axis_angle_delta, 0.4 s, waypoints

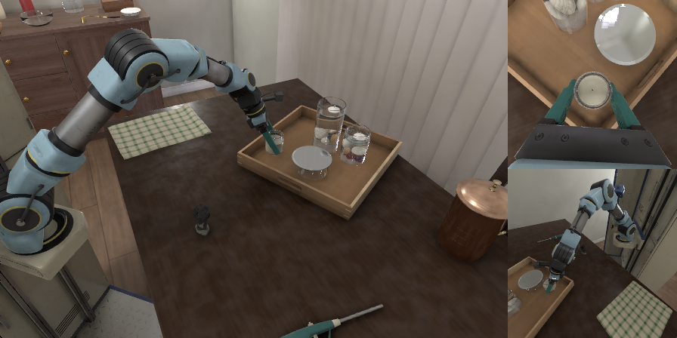R 710 -560 68, 14 -44 -89, -95 -31 0, 59. Camera -185 -787 739, 72 25 -65, 32 -95 0

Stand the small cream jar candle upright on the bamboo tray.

position: 0.4 0.1 -3.0; rotation: -0.97 -0.17 0.19 0.6; gripper: 4.9
